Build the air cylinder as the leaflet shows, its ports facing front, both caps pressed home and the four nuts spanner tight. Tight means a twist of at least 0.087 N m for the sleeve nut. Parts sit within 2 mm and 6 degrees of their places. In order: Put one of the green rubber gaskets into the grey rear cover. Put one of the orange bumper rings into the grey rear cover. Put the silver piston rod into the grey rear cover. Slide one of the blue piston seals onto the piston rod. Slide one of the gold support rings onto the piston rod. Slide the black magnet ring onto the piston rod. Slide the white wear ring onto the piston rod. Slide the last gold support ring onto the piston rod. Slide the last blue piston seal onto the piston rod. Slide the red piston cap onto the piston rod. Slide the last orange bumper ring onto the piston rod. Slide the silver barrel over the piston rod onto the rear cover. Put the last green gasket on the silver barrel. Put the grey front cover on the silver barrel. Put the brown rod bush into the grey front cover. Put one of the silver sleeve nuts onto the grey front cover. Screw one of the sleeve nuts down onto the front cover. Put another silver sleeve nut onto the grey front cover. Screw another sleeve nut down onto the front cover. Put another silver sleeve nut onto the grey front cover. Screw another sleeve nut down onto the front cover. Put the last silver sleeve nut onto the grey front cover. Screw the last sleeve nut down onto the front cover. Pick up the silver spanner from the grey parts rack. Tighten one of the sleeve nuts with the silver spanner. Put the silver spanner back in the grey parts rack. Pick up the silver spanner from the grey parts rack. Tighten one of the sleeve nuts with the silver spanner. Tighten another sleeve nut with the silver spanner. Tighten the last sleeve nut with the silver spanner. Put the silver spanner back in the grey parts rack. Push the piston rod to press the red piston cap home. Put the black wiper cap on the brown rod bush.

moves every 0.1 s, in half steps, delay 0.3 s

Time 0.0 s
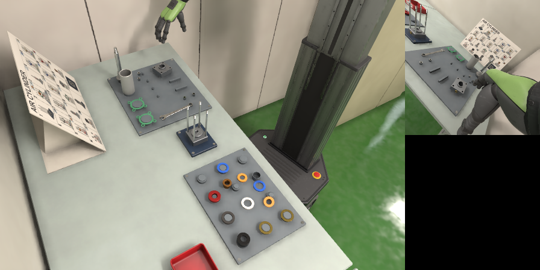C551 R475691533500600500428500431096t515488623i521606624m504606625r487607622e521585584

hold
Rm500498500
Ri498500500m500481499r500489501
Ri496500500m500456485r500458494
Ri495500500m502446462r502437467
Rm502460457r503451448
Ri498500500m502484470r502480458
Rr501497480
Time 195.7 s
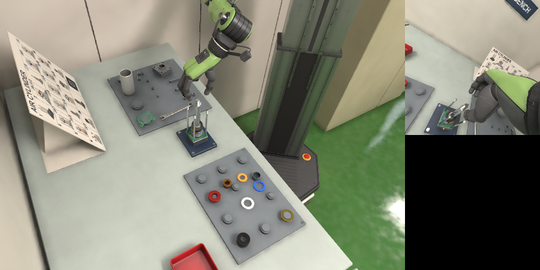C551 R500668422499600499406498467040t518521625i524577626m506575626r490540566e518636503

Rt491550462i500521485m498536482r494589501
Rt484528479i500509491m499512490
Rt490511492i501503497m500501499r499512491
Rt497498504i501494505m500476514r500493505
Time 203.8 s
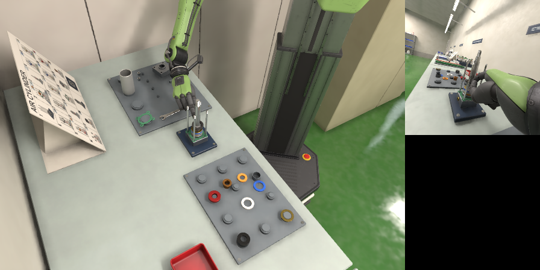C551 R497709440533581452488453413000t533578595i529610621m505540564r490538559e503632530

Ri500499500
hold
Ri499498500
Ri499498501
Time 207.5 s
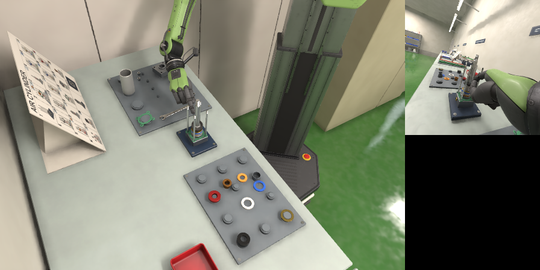C551 R494701443534583455494455411000t533578595i529610621m505540564r490538559e500621529

R500450503e499454499
R501456501e503458503
R501468501e507470504
hold
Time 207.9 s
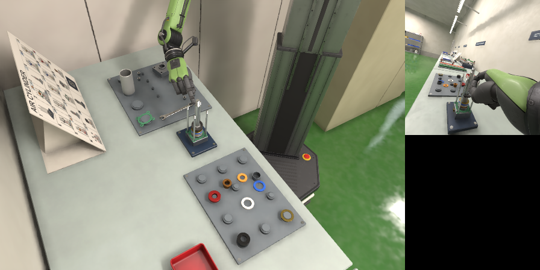C551 R494691443535583456494455411000t533578595i529610621m505540564r490538559e500613529

hold
hold
hold
hold
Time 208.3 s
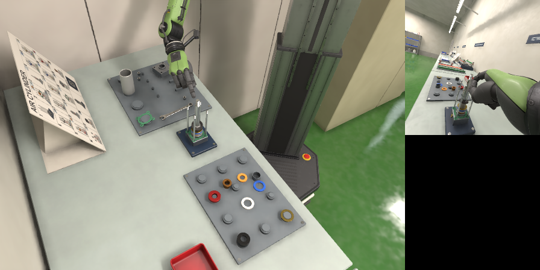C551 R495686444533583455493455411000t533578595i529610621m505540564r490538559e501606530

R517498499496496502500
R534498498493492505500
R552496493490490508500
R566494487485490511500
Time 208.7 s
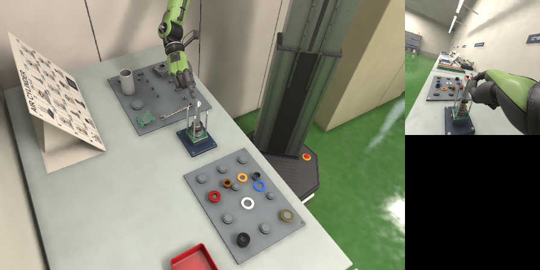C551 R495686443533583455494455411000t533578595i529610621m505540564r490538559e501606530

R577494477481490515500
R578492467481494521500
R565490451483502525500
R549492436487508529500
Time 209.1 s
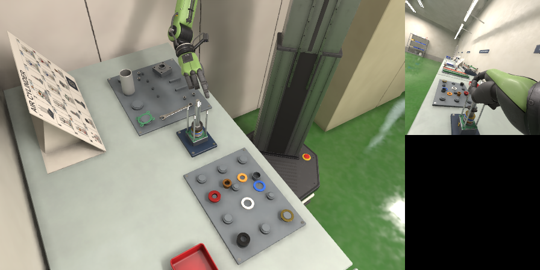C551 R508685440530580449505445417000t533578595i529610621m505540564r490538559e505610533

R529492429493514529500
R516492428499518528500
R505492432504518528500
R499492438509520526500
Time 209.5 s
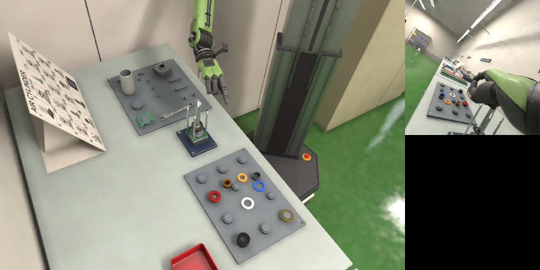C551 R518684428511579440512439421000t533578595i529610621m505540564r490538559e514619534

R491490444511520523500
R486490447514518523500
R482490451517518520500
R481490456518518519500
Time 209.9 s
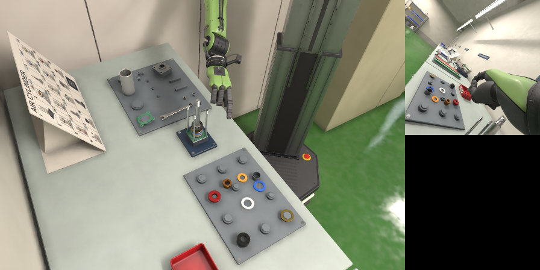C551 R517682415488582445512446417000t533578595i529610621m505540564r490538559e520628529

R478490462522518517500
R475490465524518516500
R476490467525518514500
R476488467526518510500
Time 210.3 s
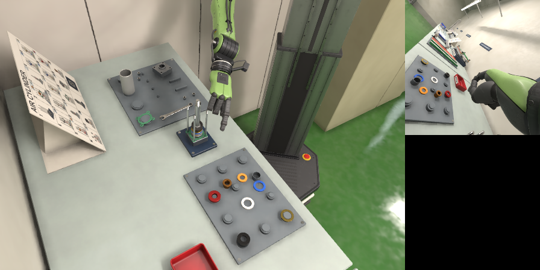C551 R513680407471585456508457410000t533578595i529610621m505540564r490538559e524634523

R476488470527518508500
R475488474530516508500
R478490480530514505500
R479488484527512503500
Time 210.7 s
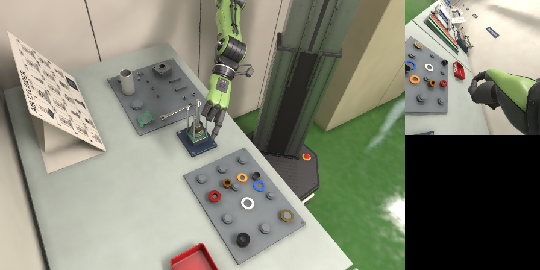C551 R507678401458589480498477403000t533578595i529610621m505540564r490538559e528641507

R484490488523510502500
R490492493516506501500
R497496497508504500500
hold
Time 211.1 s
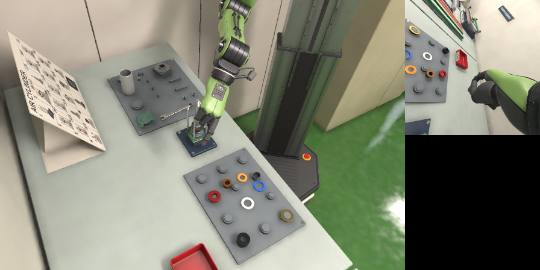C551 R503676398455589499490494401000t533578595i529610621m505540564r490538559e530643496

hold
hold
hold
Rt499498502
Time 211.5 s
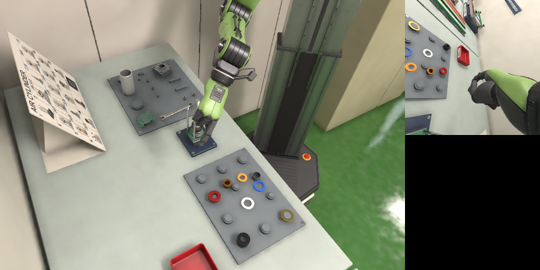C551 R502675398455589505488500401000t533578595i529610621m505540564r490538559e530643491

Rt498485515i499499501m500499512
Rt493453530i497497502m500510540r500501502
Rt488427527i496496503m500541556r500501504
Rt486434514i496497502m502564545r500501505
Rt488455499i498498501m501555519r500501505
Rt493478495r500501504
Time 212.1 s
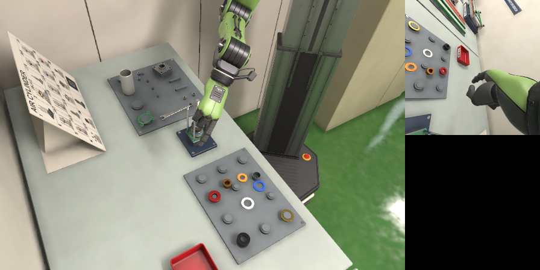C551 R502675398455589505488500401012t529549619i527608623m504542593r490538560e530643491

Rt497490497m500510499r500501502
Rm500503500
hold
hold
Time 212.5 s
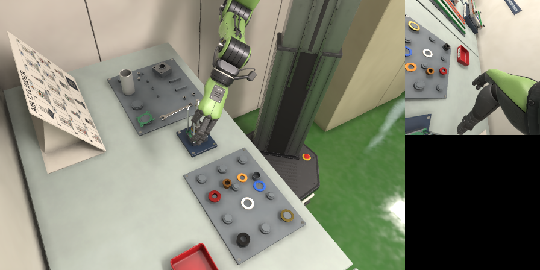C551 R502675398455589505488500401096t515491624i524606624m506604625r490540566e530643491

hold
R497500503501500501500
R495500506
R495500506501500501500
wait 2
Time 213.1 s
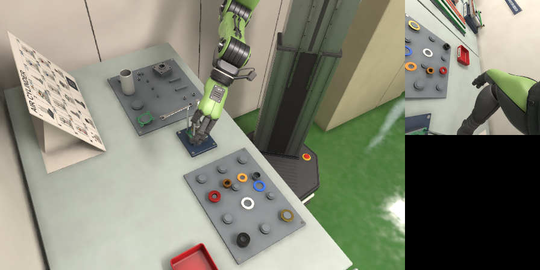C551 R501675398455589506488500401096t515488623i524606624m506606625r490540566e530643491

hold
R500504500
R500512500e501514499
R500528500e501530499
R501542499e501542499
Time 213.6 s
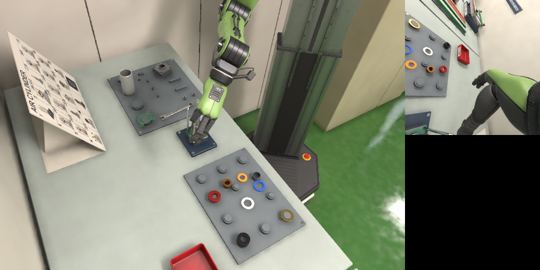C551 R501676399454589506488501401096t515488623i524606624m506606625r490540566e529643491

R501552499e503546500
R501554499e503546500
R500548500e500544500
R501544501e500544500
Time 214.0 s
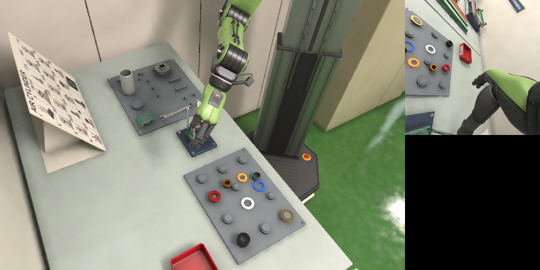C551 R501684398455589506488501401096t515488623i524606624m506606625r490540566e530650491

R501544501e500544500
R500544500e500544500
R500544500e500544500
R500544500e500544500
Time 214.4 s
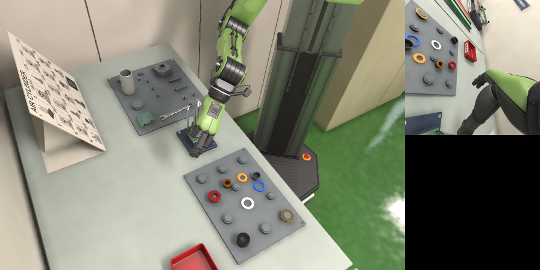C551 R501694399455589506488501401096t515488623i524606624m506606625r490540566e530660492

R501538499e499544499
R501526499e497538497
hold
hold
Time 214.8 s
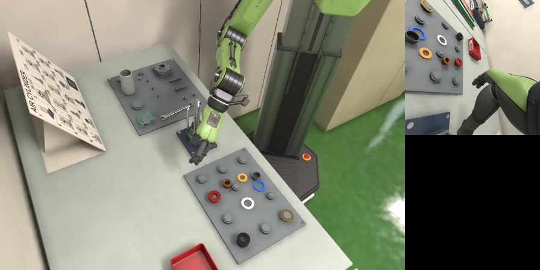C551 R501703398455589506488501401096t515488623i524606624m506606626r490540566e530669492

hold
hold
hold
hold
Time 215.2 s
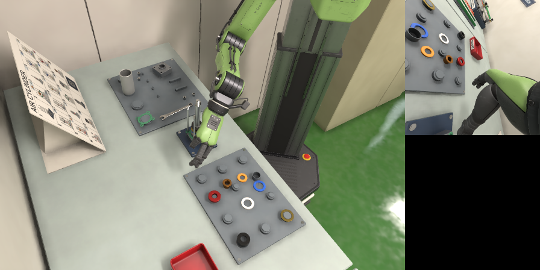C551 R501704398454589506488500401096t515488623i524606624m506606626r490540566e529672491

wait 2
R502502504501500501500
R500502508
R500502508503500500500
R499502507
R497500506501500501500
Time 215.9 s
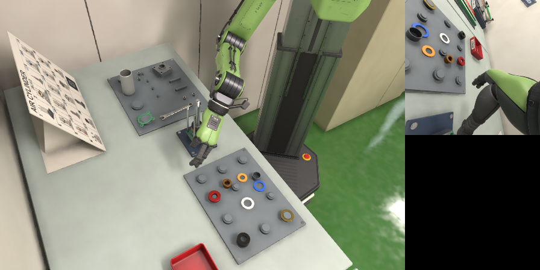C551 R501704399454589507488501401096t515488623i524606624m506606626r490540566e529672492

R497500506501500501500
hold
R500498503
R500498503501500501500
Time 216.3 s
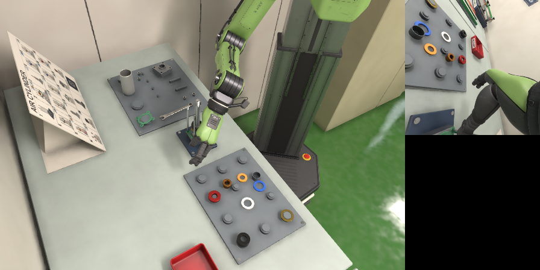C551 R501705400454588508488502401096t515488623i524606624m506606626r490540566e529671493

R499498504
hold
Rt500498499
hold
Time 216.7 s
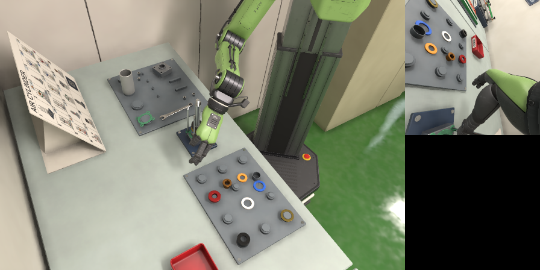C551 R500704401453588508488503401096t515489623i524606624m506606626r490540566e529671493

Rt500497499
hold
Rt500497499
R501500501
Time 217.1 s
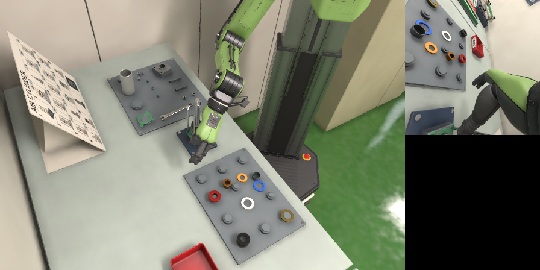C551 R500704401453588509488503401096t515489623i524606624m506606626r490540566e529671493

hold
Rt500497499
R501498501
R501496501t500498499
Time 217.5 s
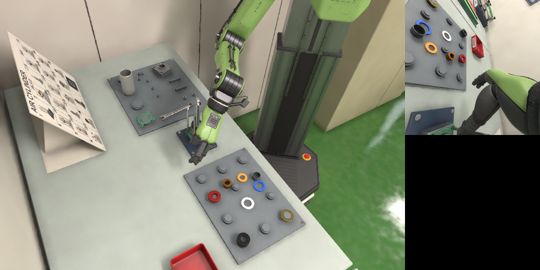C551 R500704401453588509488503401096t515489623i524606624m506606626r490540566e529671493

hold
R500496500t501500499
R500496500t501502500
R501494499499498501500t500503501
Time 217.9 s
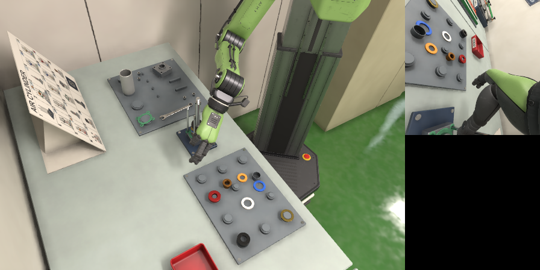C551 R501704401453588509488503401096t515489623i524606624m506606626r490540566e529671493

Rt500502501
Rt501498501
R500500500t500497500
Rt499497500
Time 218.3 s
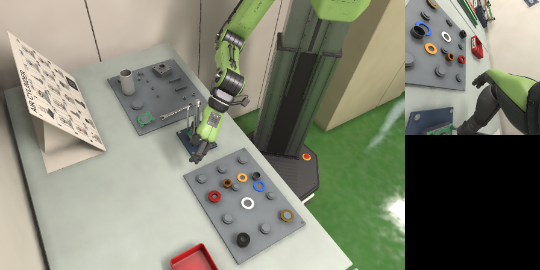C551 R501703401453588508489503401096t516491623i524606624m506606626r490540566e528671493

hold
hold
Rt499498499
R500498500
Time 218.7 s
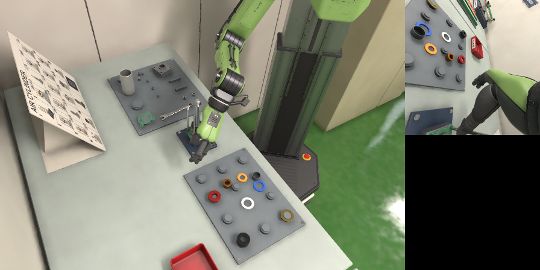C551 R501703401453588508489503401096t516489623i524606624m506606626r490540566e528671493

R500496500t499498499
R500496500
hold
Rt500501501
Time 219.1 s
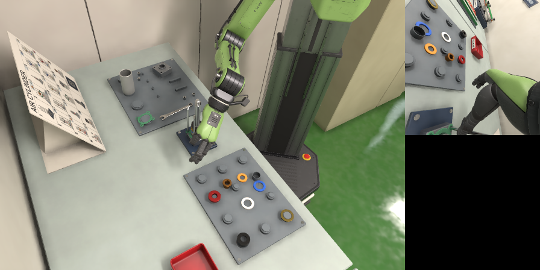C551 R501703401453588508488503401096t515487623i524606624m506606626r490540566e528671493

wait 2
R503498497499500499500
R504498493
R504506493499500499500
R501514496500500497500
R500516500501502499500
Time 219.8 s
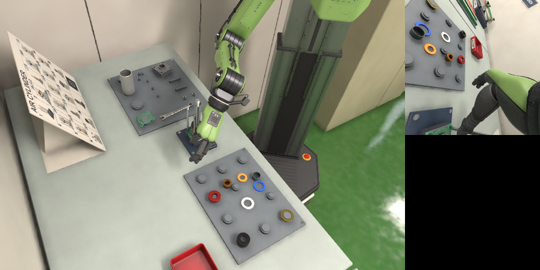C551 R501702401453588507488502401096t515488623i524606624m506606626r490540566e529671493

R499516501501502499500
R499512504
R499506507503500500500
hold
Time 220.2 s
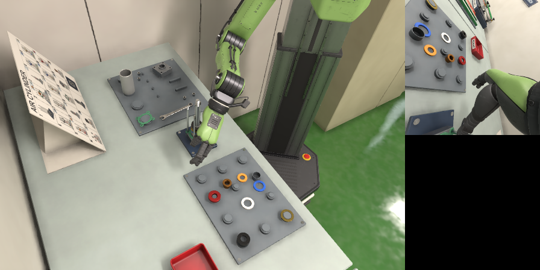C551 R501705400454588508488502401096t515488623i524606624m506606626r490540566e529672492

hold
hold
hold
R499498501
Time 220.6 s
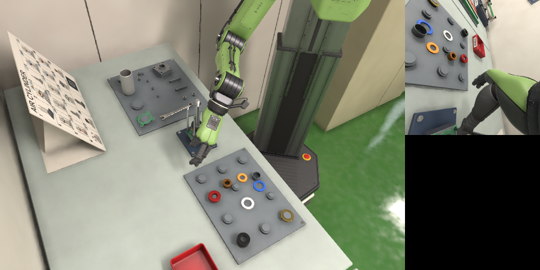C551 R501706401454588509488504401096t515488623i524606624m506606626r490540566e529672493

R499498504
R499498504500500500500
R499496501
R500496500
R500496500
R500496500t499498499
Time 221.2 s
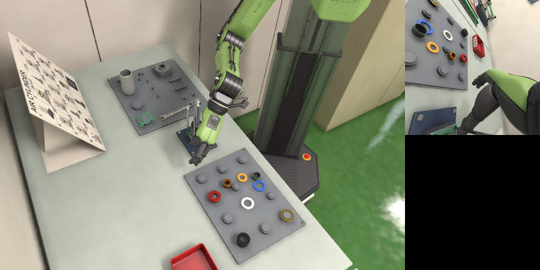C551 R501706401454588509487504401096t515489623i524606624m506606626r490540566e529671493

R500496500500498500500
hold
R501498501500500500500
R501498501500500500500
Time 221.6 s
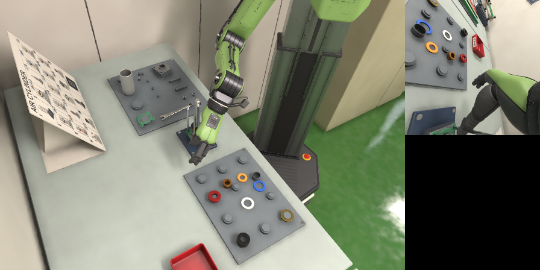C551 R500705401454588509487504401096t515488623i524606624m506606626r490540566e529671493

R500500500
hold
hold
R501500499
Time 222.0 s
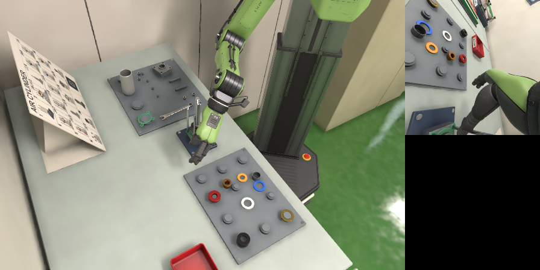C551 R501704402453588509488503401096t515488623i524606624m506606626r490540566e529671493

R503500497
Rt499499499
R501502499
R501502499499500499500t499497498
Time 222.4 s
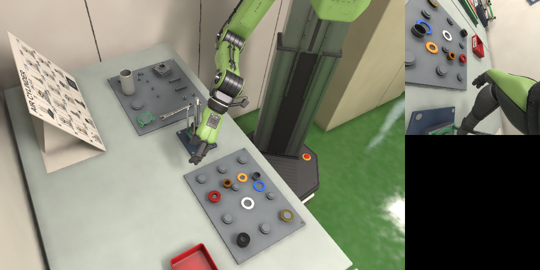C551 R500705401453588509488503401096t515488623i524606624m506606626r490540566e529671493

R501500496
R503498494499500499500
R504496493499500499500
R504496490496500499500t500499500
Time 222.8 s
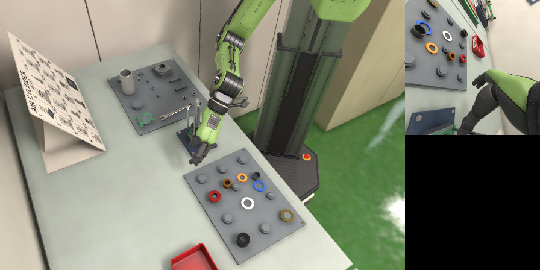C551 R501705401454588508488503401096t515487622i524606624m506606626r490540566e529671493

R502494489t501502502
hold
R503498497
Rt500501500
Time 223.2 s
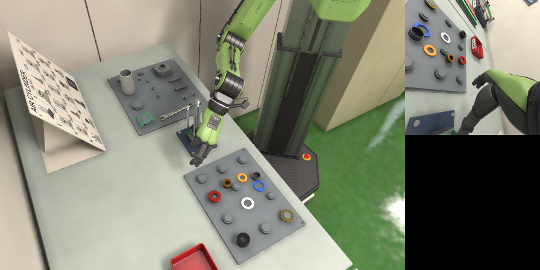C551 R501704399455589506488501401096t514485621i524606624m506606626r490540566e530672491

hold
R503500497499500499500t500504501i500496501m500496500
R511498488496502496500t500503501
R521496476494504492500t500506501i500494501m500496500
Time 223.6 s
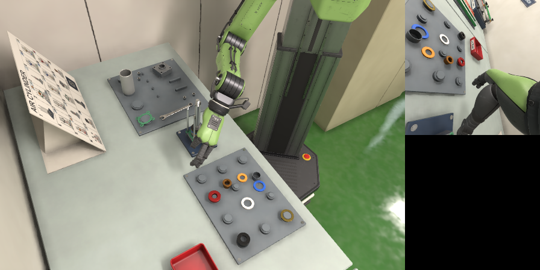C551 R501704398455589506488501401096t515488623i524606624m506606626r490540566e530672491

R535494458494506486500m500495500
R548492446493508481500t500504501i500499500m500499500
R556492437490508478500t500505501i500498500m500499500r500501498
R559492435492508476500t500505500i500496500m500493500r500501500
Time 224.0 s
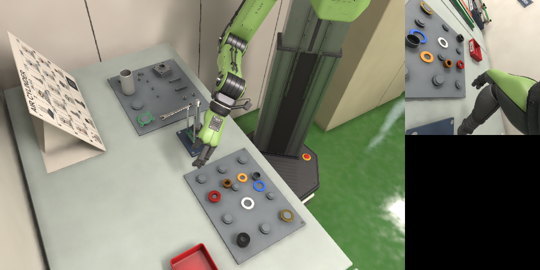C551 R504703395459591504486498401092t515493624i524600626m506602625r490540566e533673487

R562492434493508475500i500495500m500490500r500500501
R563490436494508476500t500506500i500492500m500488500
R565490437496506478500t500502500i500499500m500499500
R565490437499504477500t500504500i500498500m500501500r500500498
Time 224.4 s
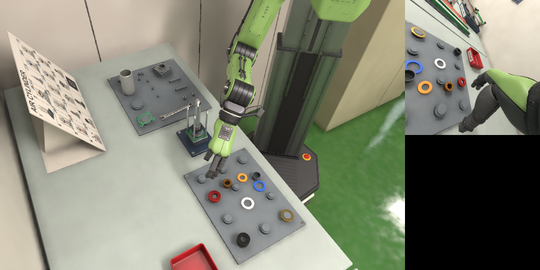C551 R515702383472596501480496402084t515499625i524597626m506598625r490541565e540674477

R562492440499504480500t500506500i500495500m500495500r500500499
R557490446499502480500t500510500i500489500m500489500r499500500
R546492461499502486500t500510500i500489500m500489500r500500501
R533492473500500492500t500503500i500496500m500495500
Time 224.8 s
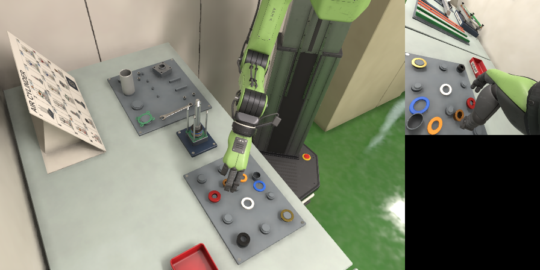C551 R530700368491600500475498403072t515504625i524591626m506591626r490540565e551672460

R518496486500500494500t500502500i500496500m500497500
Rt500499500i500499500
Rt500502499i500498499m500498499r500500499
Rt500503500i500499500r499500500
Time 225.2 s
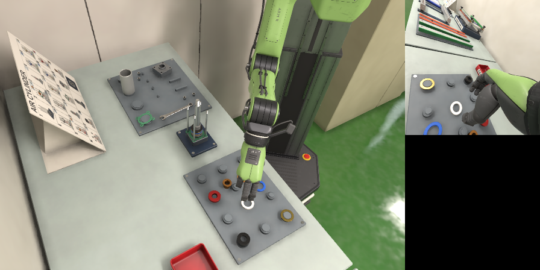C551 R539699361499600500474500403053t515513625i524581626m506580626r490540566e555669454

Rt500503500i500498500m500498500r500500499
Rt500501500i500500501m500500501r500500501
R501500499i501500500
Ri500501500m500501500
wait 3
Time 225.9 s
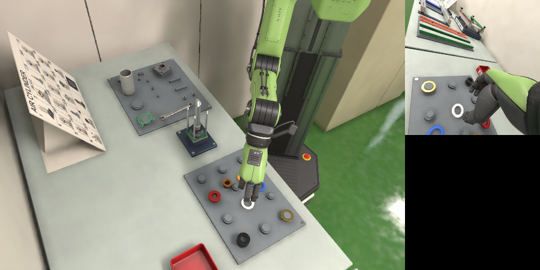C551 R539699360500600500474500404048t516515624i524579626m506578625r490540566e555669454

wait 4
R499510501e500512500
R499526501e500528500
R500542500e501542501
R500552500e501546501
R500554500e500546503
R500550500e501544501
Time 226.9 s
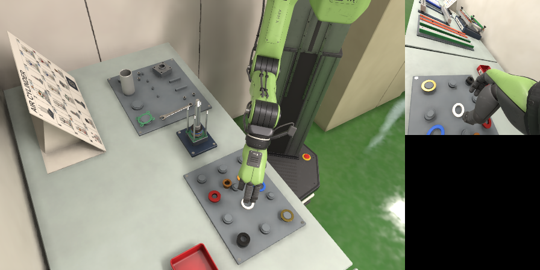C551 R539703361500600500474500404048t516515624i524579626m506578625r490540566e555674454

R500542500e500542500
R501540501e500542500
R501532501e500542497
Re500528497
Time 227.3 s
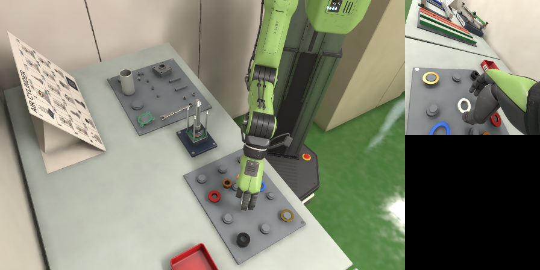C551 R539713360500600500474500404048t516515624i524579626m506578625r490540566e555683454

hold
hold
R500502500
hold
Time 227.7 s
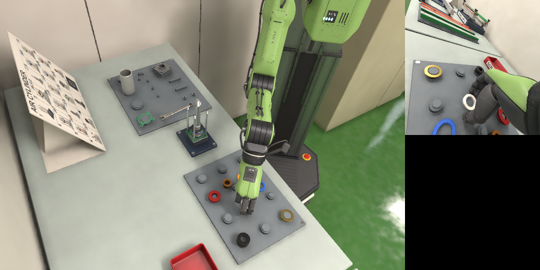C551 R539719361500600500474500404048t516515624i523578626m506578625r490540566e555689454

Rt499503500i500496500m500497500
Rt499505500i500495500m500495500
Rt500505500i500495500m500495500
Rt500504500i500494500m500495500
Rt500504500i500494500m500495500
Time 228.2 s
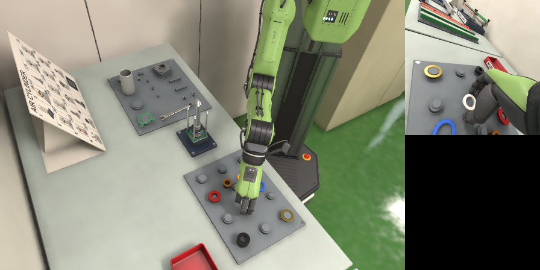C551 R539719360500600500474500404045t515517624i523577626m506576625r490540566e555689454

Rt500504500
Rt500501500i500499500m500499500
Rt500502499i500498499r500500499
Rr500500497
